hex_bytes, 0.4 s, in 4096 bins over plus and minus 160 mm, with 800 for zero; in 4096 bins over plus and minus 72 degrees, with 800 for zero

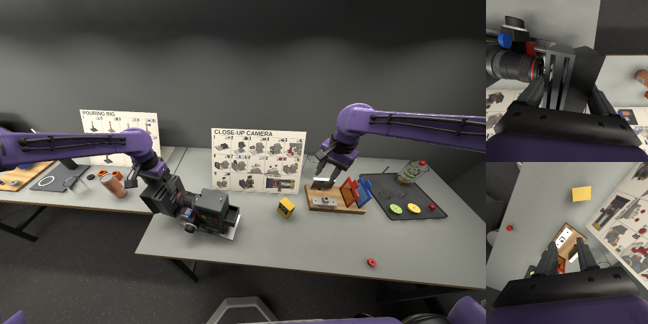R 283 425 359, 1 100 -1, -68 1 74, 37. L -301 492 359, 1 100 0, -96 1 28, 77. Base. Camera 1535, 0 71 70, 100 0 0

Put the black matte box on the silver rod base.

80080080080080080099E80078580580080080049E800800800
